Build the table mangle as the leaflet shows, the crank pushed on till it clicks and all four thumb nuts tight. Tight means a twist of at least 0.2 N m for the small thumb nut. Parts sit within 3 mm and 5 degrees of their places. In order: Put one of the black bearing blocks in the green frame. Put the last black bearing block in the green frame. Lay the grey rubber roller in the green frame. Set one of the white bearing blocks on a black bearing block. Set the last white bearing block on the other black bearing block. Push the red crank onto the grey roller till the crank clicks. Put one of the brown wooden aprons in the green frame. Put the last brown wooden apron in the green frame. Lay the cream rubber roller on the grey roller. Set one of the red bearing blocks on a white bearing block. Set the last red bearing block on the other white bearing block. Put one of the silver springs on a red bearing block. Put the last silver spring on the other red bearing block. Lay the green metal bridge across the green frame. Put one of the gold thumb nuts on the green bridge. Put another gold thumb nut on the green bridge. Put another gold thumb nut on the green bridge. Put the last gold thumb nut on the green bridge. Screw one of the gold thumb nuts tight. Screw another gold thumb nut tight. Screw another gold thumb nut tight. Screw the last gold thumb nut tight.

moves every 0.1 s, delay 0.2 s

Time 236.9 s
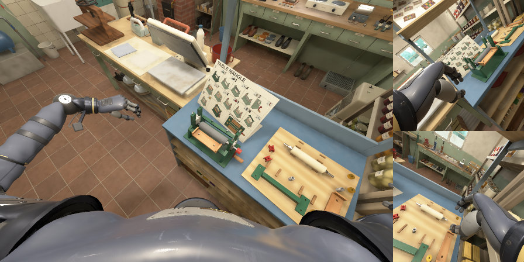C559 R634606262502593536563471572040t515519624i524575625m506575625r490540566l479539560e569603175 L429623347541590515415543469020t515470625i524436626m507436626r490460566l478461559e369587259

B500500471
L499500500 B500500479
B500500488
R499500501500499500500 L498500499
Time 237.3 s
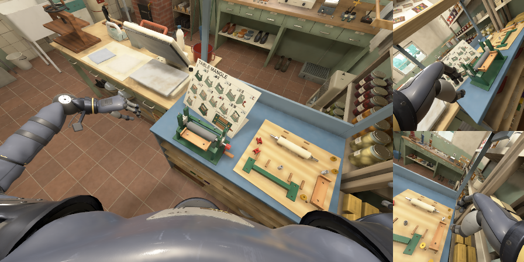C559 R634606262502593536563471572040t515519624i524575625m506575625r490540566l479539560e569603175 L428623347541590515415543469020t515470625i524436626m507436626r490460566l478461559e369587259

L499500499
hold
hold
R500509500t500505500i500495500m500495500 L500500500
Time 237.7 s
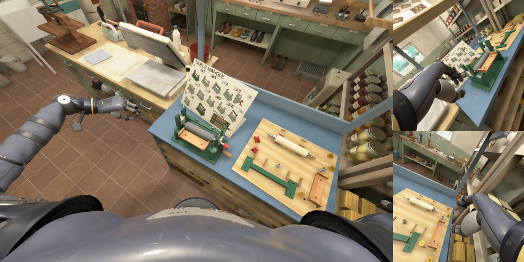C559 R634606263502593536563471572040t515519624i524575625m506575625r490540566l479539560e569603175 L428623347541590515415543469020t515470625i524436626m507436626r490460566l478461559e369586259

R500521500
R500533500t500505500m500495500
R500542501t500504500i500495500m500495500
R499546501t500504500m500496500
